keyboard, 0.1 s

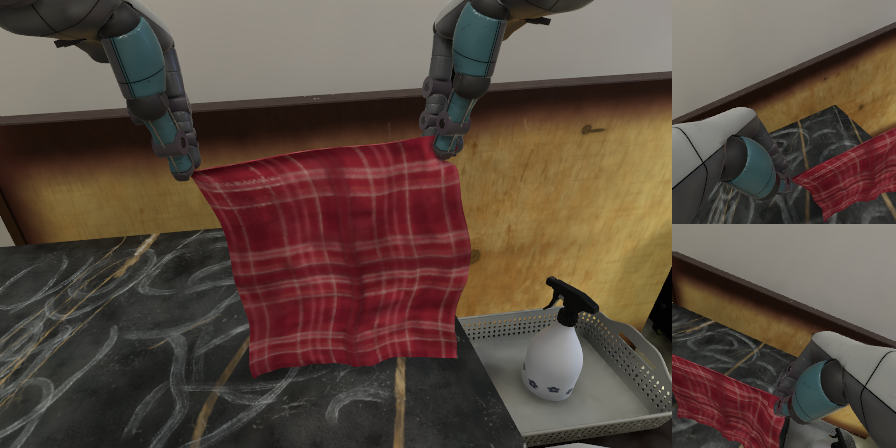R 103 133 399, -21 98 -3, -12 0 99, 0, tips 21 49 154, 31 64 155, 6 60 154. L -149 134 367, 21 98 2, 13 -1 -99, 0, tips 20 -48 154, 25 -65 155, 9 -56 79. Camera 1228, -1 50 86, 100 3 0

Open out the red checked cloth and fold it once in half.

-
